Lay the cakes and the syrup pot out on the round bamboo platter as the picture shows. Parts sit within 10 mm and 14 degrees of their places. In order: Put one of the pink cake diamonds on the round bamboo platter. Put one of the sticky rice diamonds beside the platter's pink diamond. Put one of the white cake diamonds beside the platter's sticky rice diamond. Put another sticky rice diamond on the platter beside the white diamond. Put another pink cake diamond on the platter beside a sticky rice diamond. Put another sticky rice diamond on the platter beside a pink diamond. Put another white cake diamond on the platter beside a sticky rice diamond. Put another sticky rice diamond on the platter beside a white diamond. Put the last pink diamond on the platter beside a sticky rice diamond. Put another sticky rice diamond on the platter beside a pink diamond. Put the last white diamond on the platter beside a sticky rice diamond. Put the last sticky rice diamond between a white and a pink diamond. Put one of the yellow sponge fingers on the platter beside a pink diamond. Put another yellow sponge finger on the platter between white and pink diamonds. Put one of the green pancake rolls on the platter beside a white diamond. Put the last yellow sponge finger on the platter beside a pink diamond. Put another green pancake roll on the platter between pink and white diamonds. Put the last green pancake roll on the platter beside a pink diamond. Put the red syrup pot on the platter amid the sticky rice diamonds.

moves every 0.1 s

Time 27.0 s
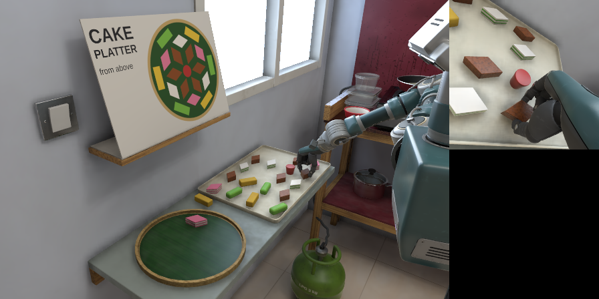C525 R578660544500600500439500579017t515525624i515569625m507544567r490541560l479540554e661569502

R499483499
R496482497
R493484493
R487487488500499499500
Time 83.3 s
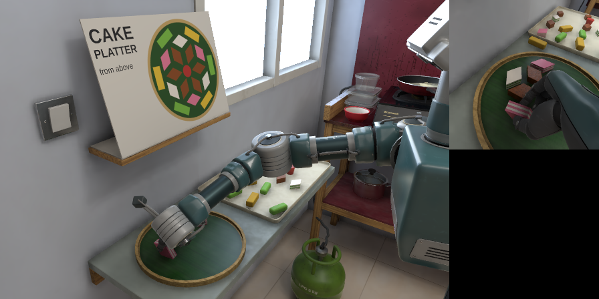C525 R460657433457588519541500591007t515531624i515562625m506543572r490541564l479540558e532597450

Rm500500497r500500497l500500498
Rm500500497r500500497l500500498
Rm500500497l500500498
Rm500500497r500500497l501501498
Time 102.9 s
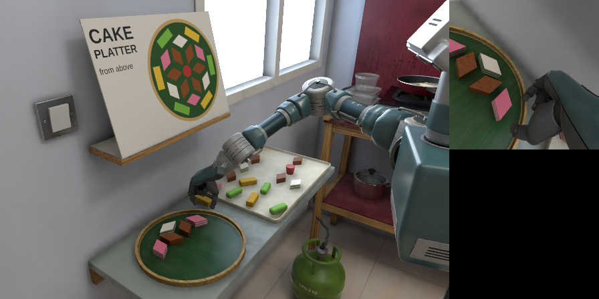C525 R486650473500600500407500536026t515518625i515575625m506544574r490540566l479539560e575574509

R530497538500511500500e536499515
R529497540500512500500e534500512
R528499542500512499500
R527500544500512499500
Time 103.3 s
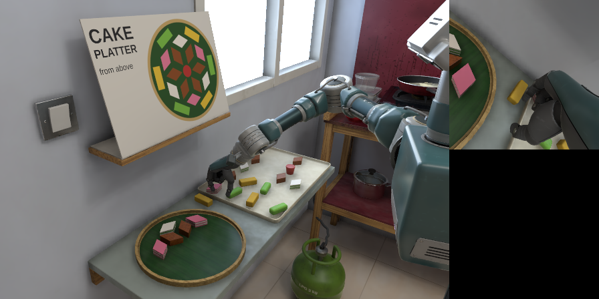C525 R497649489499600500413500550026t515518625i515575625m506544574r490540566l479539560e591574515

R526500545500512500500
R523498544501512500500
R521497543501512500500
R520498544500512500500
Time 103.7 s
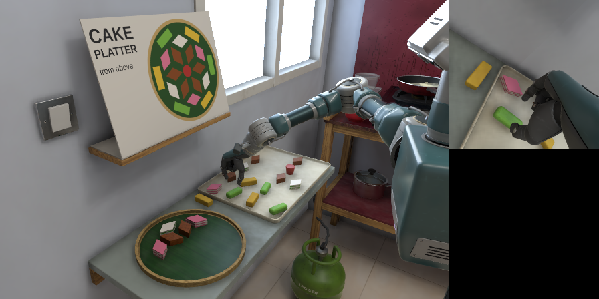C525 R507649509500600500423500564026t515518625i515575625m506544574r490540566l479539560e604576517

R521499546500512500500
R520500548501512499500e516501501
R519501548501511499500e512500500
R518501546500510500500e511501500
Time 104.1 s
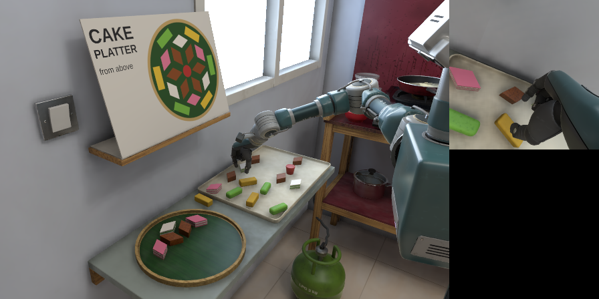C525 R516649532500600500438500578026t515518625i515575625m506544574r490540566l479539560e611577518

R519500545500510500500e511503500
R519498546501510500500e508501499
R519498546501509500500
R518498545501507500500
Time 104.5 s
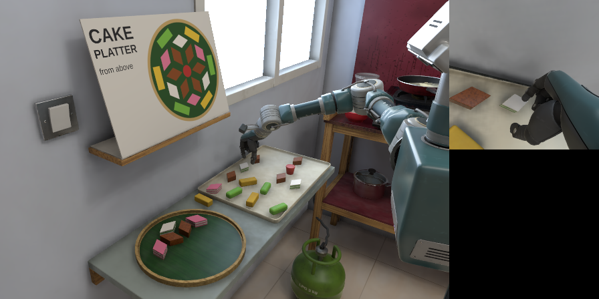C525 R522649550500600500448500585026t515518625i515575625m506544574r490540566l479539560e615577518

R517498542500506500500
R515500537500505500500
R513502531501504500500
R511505523
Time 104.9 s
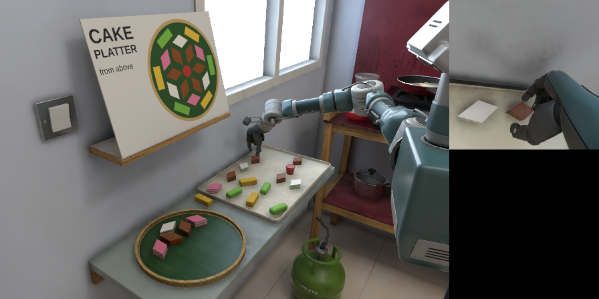C525 R529650570501600499456501590026t515518625i515575625m506544574r490540566l479539560e615578518

R508506517
R505506510
R502504503
R501502499
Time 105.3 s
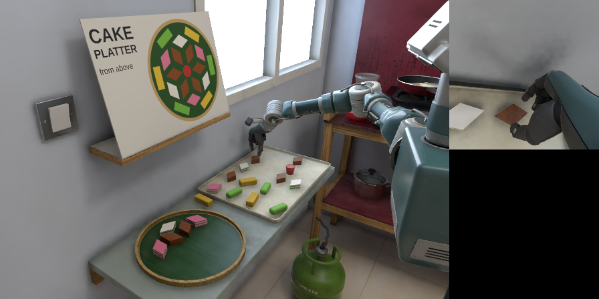C525 R531653576501600500456500590026t515518625i515575625m506544574r490540566l479539560e614579518

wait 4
R500499498
hold
hold
R501499498
hold
Rt500498500i500502500
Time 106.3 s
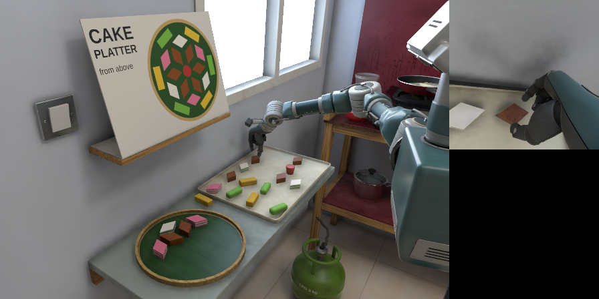C525 R531653575501600500456500590026t515518625i515575625m506544574r490540566l479539560e614579518

R501500499
R502501500
R502504501
R501508502500500501500
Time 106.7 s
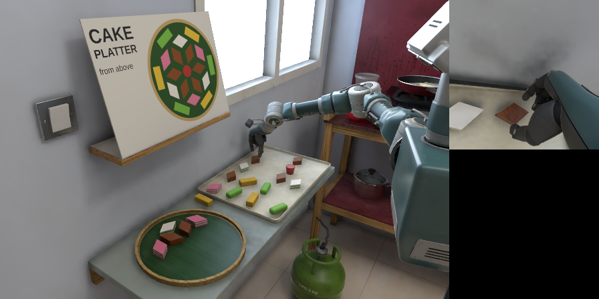C525 R531654576501600500456500590028t515517625i515577625m506544574r490540566l479539560e614580518

R501511502
R501512501
R501510500
R500508498
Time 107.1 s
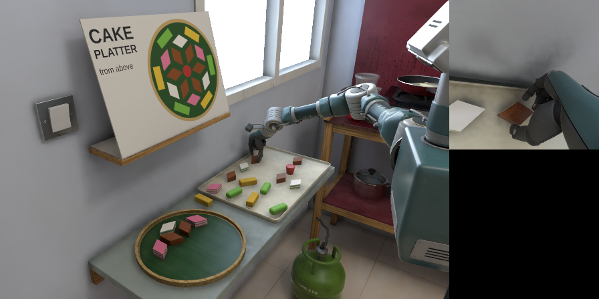C525 R531660577500600500456500590029t515517625i515577625m506544574r490540566l479539560e612581518

R500506498
hold
R501500499
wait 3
Rt500506500i500495500
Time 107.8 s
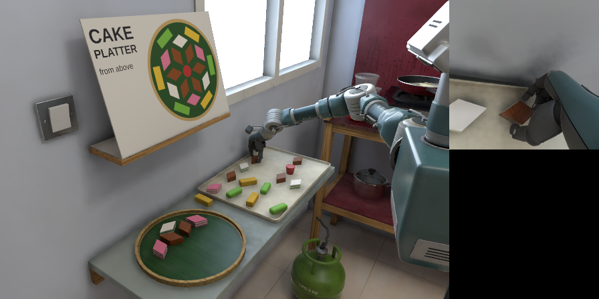C525 R531661577500600500456500590029t515517625i515577625m506544574r490540566l479539560e611581518

hold
Rt500506500i500495500
Rt500505500i500495500
Ri500495500
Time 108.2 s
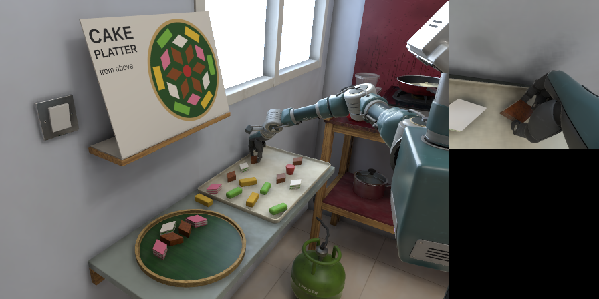C525 R531661577500600500456500590019t515524625i515571625m506544574r490540566l479539560e611581518

Rt500504499m500500499l500500499
Rt501507498i501494498m500500497r500500497l500500497
hold
Rt501508498i501492498m500500497r500500497l501500497
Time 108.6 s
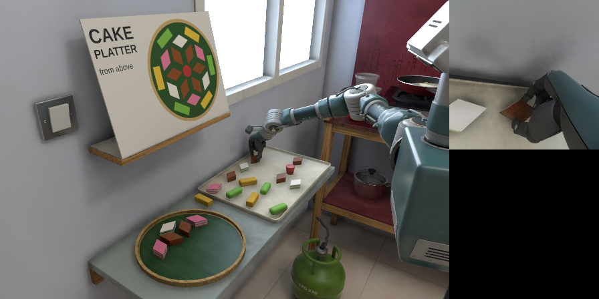C525 R531661577500600500456500590017t515525624i515570625m506544571r490540563l479539557e611581518

Rt500508499m500500497r500500497l501501498
Rm500500497l501501498
Rm500500497r500500497l500500498
hold
R501498498m500500497r500501498l500501498
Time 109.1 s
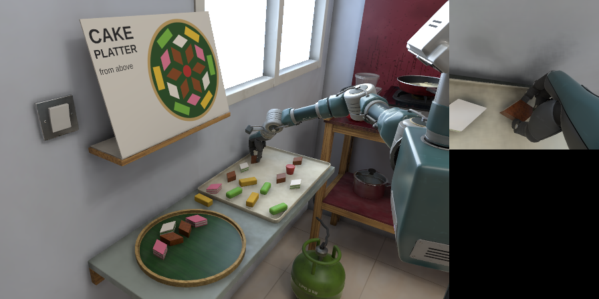C525 R531661577500600500456500590016t515525625i515570625m507544567r490540560l479540554e611581518

R501494498
R500488498e500495500
R500482498m500501499r500501499e501493500
R498480496
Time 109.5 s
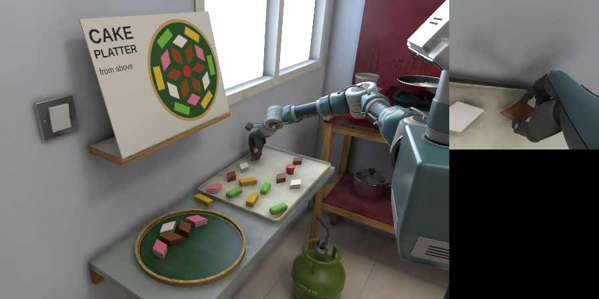C525 R531657577500600500456500590016t515525625i515570625m507544565r490541558l479541553e612579518

R497481492
R493484485
R490489476
R487494468
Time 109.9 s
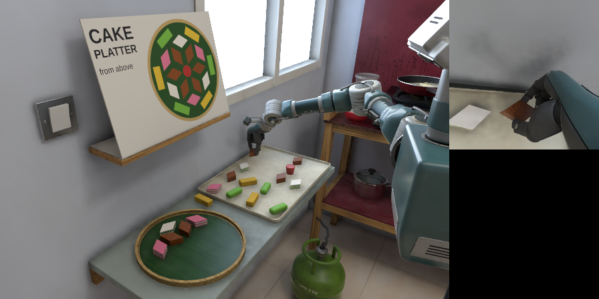C525 R528651571500600500456500590017t515525625i515570625m507545564r490542558l479541552e614578518

R485496462
R482498457
R478499452
R477500449e483495499
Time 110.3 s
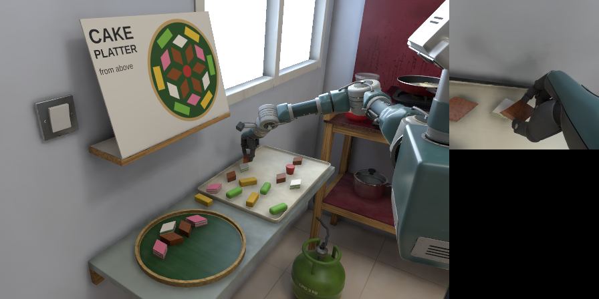C525 R521650553499600500456500590017t515525625i515570625m507545564r490542558l479541552e612578518

R479498449
R481497449
R481499448
R479501449
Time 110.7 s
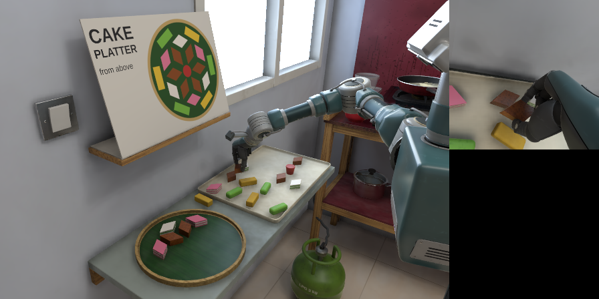C525 R512650531500600500456499590017t515525625i515570625m507545564r490542558l479541552e604576517

R476501450
R476501451
R478499451e464495491
R480498452
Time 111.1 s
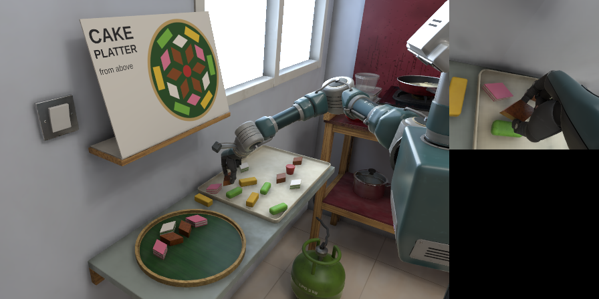C525 R502650510500600500456500590017t515525625i515570625m507545564r490542558l479541552e589575514

R480499452
R481500452
R480499449
R480498450
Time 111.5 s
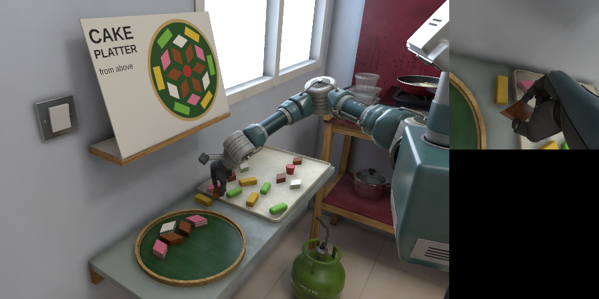C525 R494650489500600500456500590017t515525625i515570625m507545564r490542558l479541552e573574508

R478497452
R477497454
R478498452e462500471
R480499451
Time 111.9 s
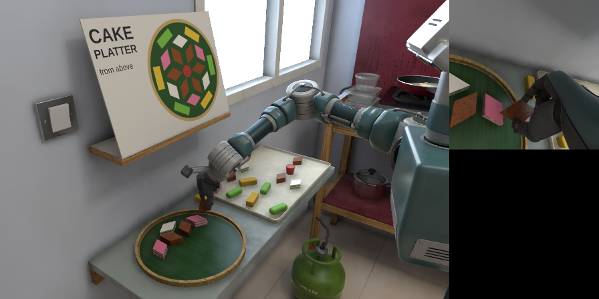C525 R485649469500600500456500590017t515525625i515570625m507545564r490542558l479541552e558574496

R481499450
R481499451
R482498453
R483500457500501500500
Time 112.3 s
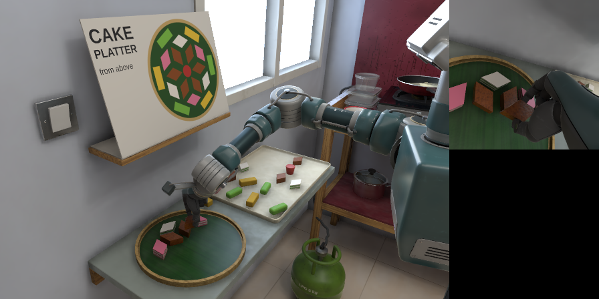C525 R477649448500600500456500590017t515525625i515570625m507545564r490542558l479541552e544576482

R484503462
R486506469
R489508477t502508498r500501499
R493508485
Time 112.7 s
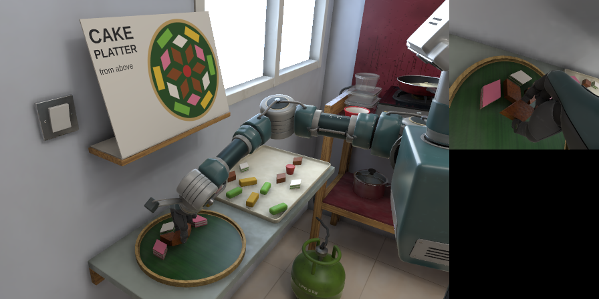C525 R471651435500600500457500590017t515525625i515570625m507545564r490542558l479541552e537579470

R496508492
R498505497
hold
R501500499
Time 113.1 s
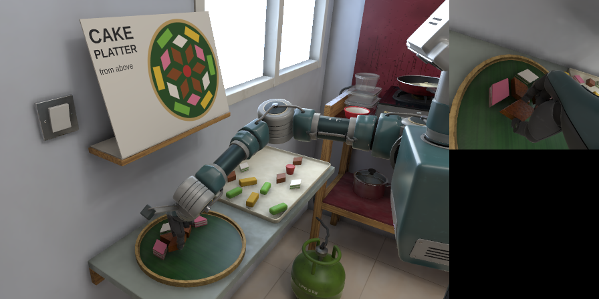C525 R469654433500600500457500590016t516526624i515570625m507545564r490543557l479541552e536581467

hold
Rt500507498
hold
hold
hold
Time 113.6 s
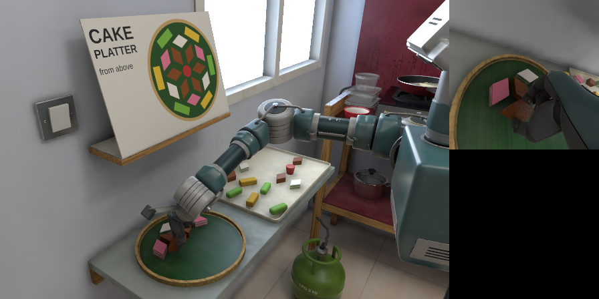C525 R469654433500600500457500590017t516526624i515570625m507545564r490543557l479541552e536581467

hold
R500500499
R500501498501499500500
R499504497
R498507497500498500500
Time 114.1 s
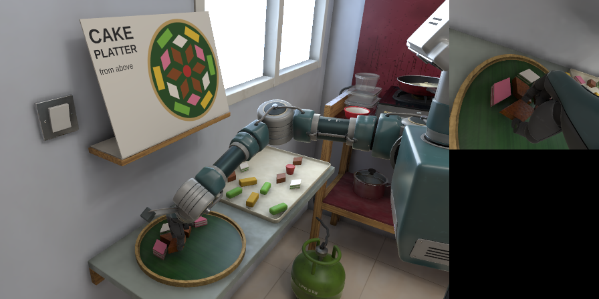C525 R469655432500600501456499590017t516526624i515570625m507545564r490543557l479541552e536581467

R499509498500498500500
R500510499500498500500
R500509498
R501507499
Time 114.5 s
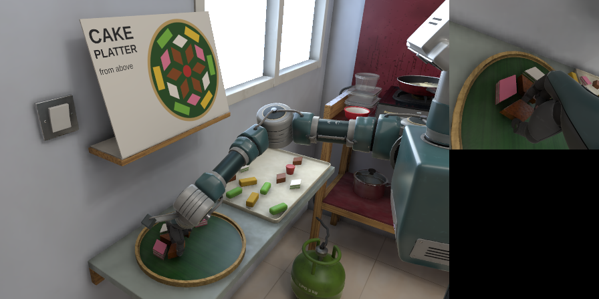C525 R468659432500600500454500589017t516526624i515570625m507545564r490543557l479541552e535583466

R501504499
R501502499t499507499i501493499
R500501499
hold
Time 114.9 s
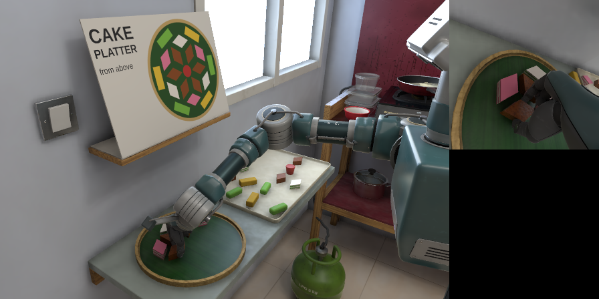C525 R468661432500600500454500589017t515525624i515570625m507545564r490543557l479541552e535584466

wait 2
Rt500504499i500496499
Rt501500500i500499500
Rt500499500i500501500
Rt500498500i500502500
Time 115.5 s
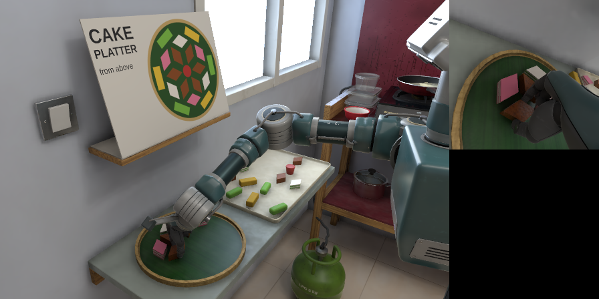C525 R468661432500600500454500589018t515524624i515571625m507545564r490543557l479541552e535584466

Rt500498500i500502500
Rt500497500i500503500
Rt500496500m500499502r500499502l500499501
Rm500499505l500498503
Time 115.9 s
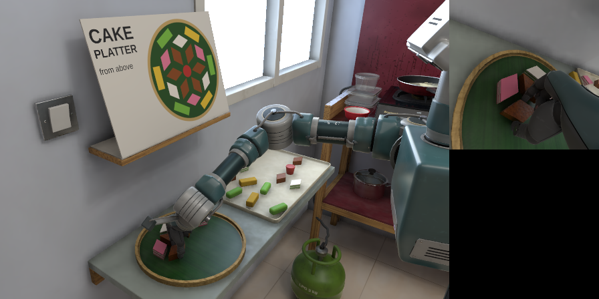C525 R468661432500600500454500589022t515522624i515573625m507545564r490543557l479541552e535584466

Rm500500506r500497504l501497503
Rm500500506r500497504l500499504
Rm500500505
Rr500500502l500501503
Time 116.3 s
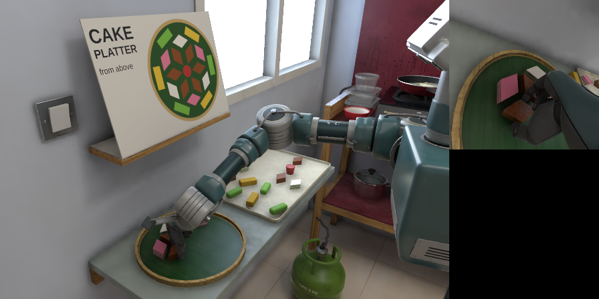C525 R468661432500600500454500589025t514519624i515574625m507544572r490539562l479538557e535584466

Rr500500502
hold
Rr500501502l500500501
R501498498
R501495498
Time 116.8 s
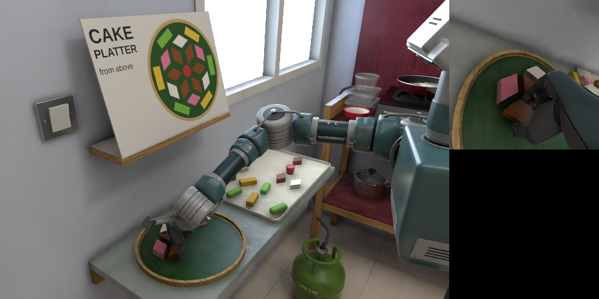C525 R468660432500600500454500589025t514519624i515574625m507544574r490540566l479539559e535584466

R501489499
R501483499
R503480501
R506482504
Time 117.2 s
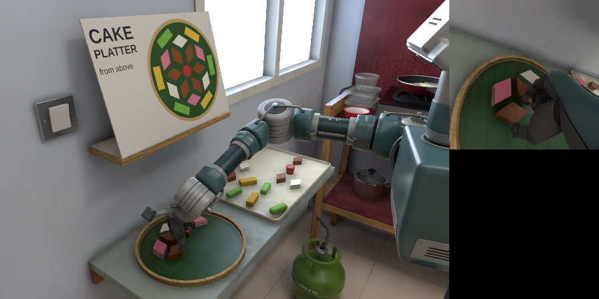C525 R469654432500600500454500589025t514519624i515574625m507544574r490540566l479539559e536581467

R512487509
R519490515500501500500
R526493522
R531496529500502501500
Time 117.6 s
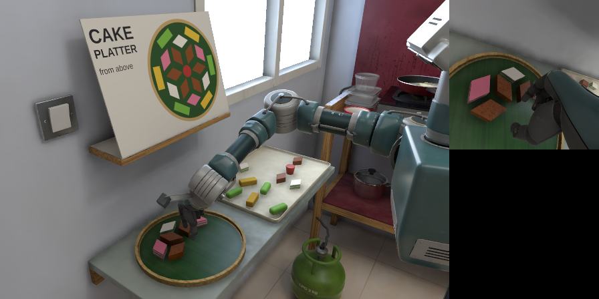C525 R478650440499600500455500589025t514519624i515574625m507544574r490540566l479539559e541577476

R534498533500502501500
R537499535500502501500
R538499534499503501500
R538499533499503501500
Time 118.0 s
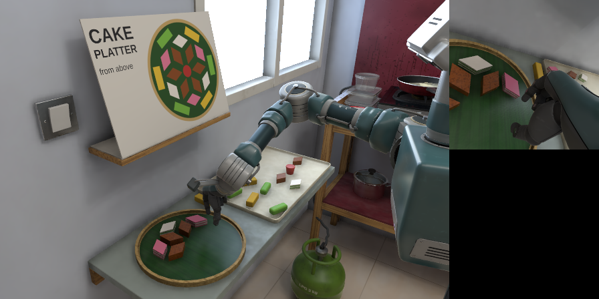C525 R493649456497600499458500591025t514519624i515574625m507544574r490540566l479539559e553574493

R538498533500503502500
R539499535500504502500
R541499536500504501500
R541499536500503501500
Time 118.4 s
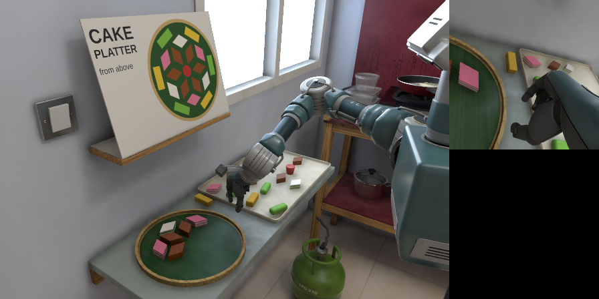C525 R510649472494600499463499593025t514519624i515574625m507544574r490540566l479539559e572574507

R541499535499503502500
R539499535499504502500
R539498535500504501500
R539499534500503501500
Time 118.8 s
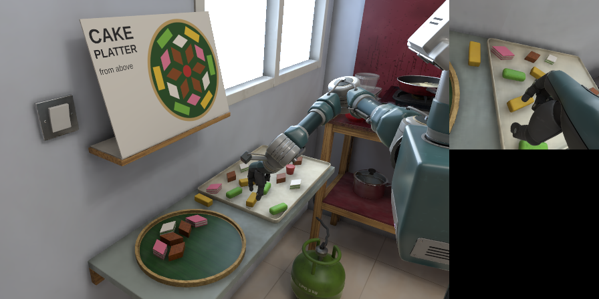C525 R524648486492600498467499595025t514519624i515574625m507544574r490540566l479539559e596575516

R540500534499503502500
R540501535500504502500
R540501535500504502500
R540500534
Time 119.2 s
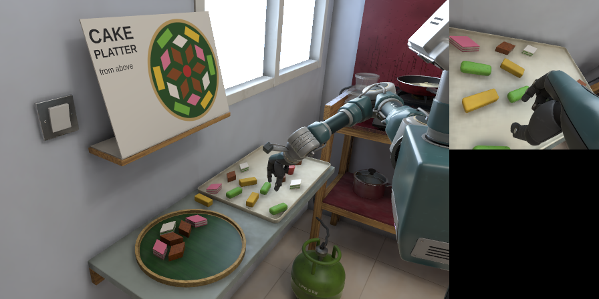C525 R543649504488599497473500596025t514519624i515574625m507544574r490540566l479539559e625580517

R540499535500502501500
R538499534500503501500e561516478
R534501531500502501500
R529503526500501501500
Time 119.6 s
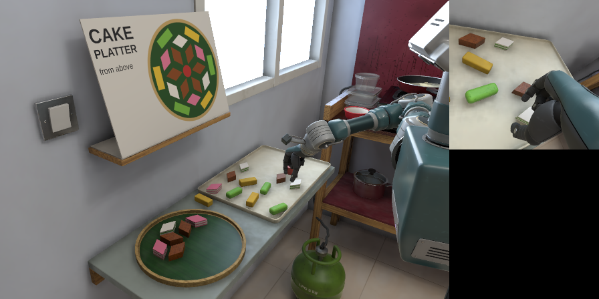C525 R558649519487599497475500597025t514519624i515574625m507544574r490540566l479539559e651586509

R524505522
R518506517
R512508511500501500500
R506507504
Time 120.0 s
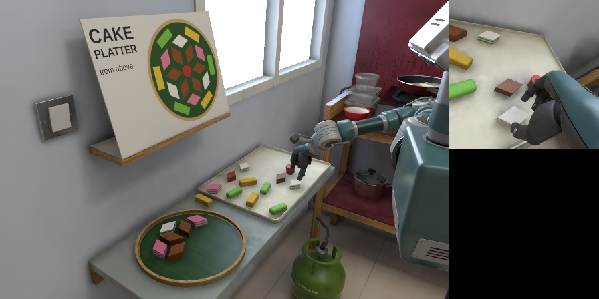C525 R565652525487599497476500597025t514519624i515574625m507544574r490540566l479539559e660587504

R502505500
hold
hold
hold
R501501499t501496500i500504500
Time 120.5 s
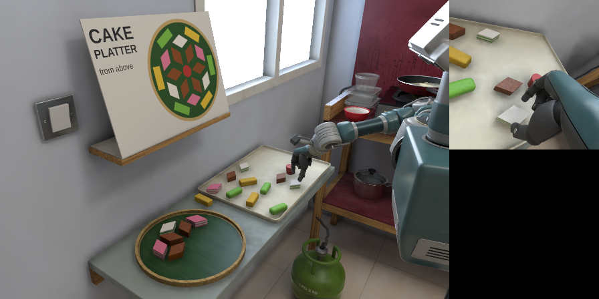C525 R565653526486599497476500597025t514519624i515574625m507544574r490540566l479539559e660587504

R501502499
R501505499
R501508499t500499500e501504499
R501511498e499503500
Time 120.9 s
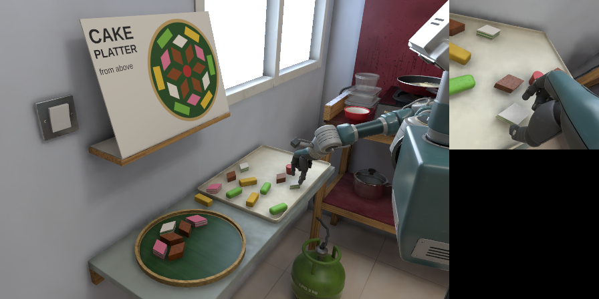C525 R566656526487599497476500597030t515516624i515578625m507544574r490540566l479539559e660588504

R500512498
R500512498
R500509499
R500505500e497494503
